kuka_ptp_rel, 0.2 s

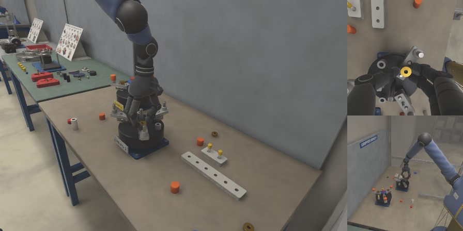R joints 138 4 117 121 39 30 -8, 472 -652 138, -5 3 -100, -88 46 6, 24, tips 0 -25 176, 15 23 177, -15 20 178. Torso joints 574. Base. Camera -134 -969 540, 83 27 -48, 34 -94 5

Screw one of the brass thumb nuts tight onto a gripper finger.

PTP_REL {A1 -0.22, A2 -0.17, A3 -0.11, A4 0.12, A5 0.10, A6 -0.22, A7 -2.13}
GRIP(25.2)
SET_middle({middle_x 0.0, middle_y 3.7, middle_z 0.0})
